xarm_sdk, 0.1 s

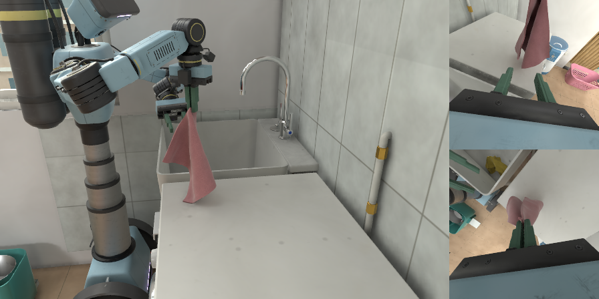R 382 -386 1140, 0 0 -100, 85 -52 0, 4. L 339 -229 1027, 21 -87 -45, -97 -24 -1, 45. Camera 351 -1358 1427, 11 91 -40, 99 -13 -1
right.set_servo_cartesian([382.3, -385.5, 1140.2, 179.8, -0.1, 58.4])
right.set_gripper_position(29)
left.set_servo_cartesian([338.9, -229.3, 1027.0, -178.9, -63.4, -77.4])
left.set_gripper_position(351)

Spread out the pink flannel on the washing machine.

right.set_servo_cartesian([379.8, -383.7, 1145.0, 179.9, 0.0, 55.7])
right.set_gripper_position(0)
left.set_servo_cartesian([338.6, -231.4, 1023.1, -179.9, -64.8, -75.3])
